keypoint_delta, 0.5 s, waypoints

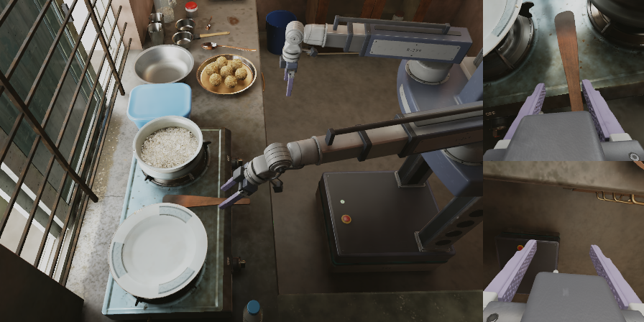R 179 955 1050, 0 100 0, -2 0 100, 80. L -58 905 513, -61 79 -3, 6 8 99, 55. Camera 1051, -1 81 58, 100 1 0

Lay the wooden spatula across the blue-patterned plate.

R500500500 L499502507500496510505508509
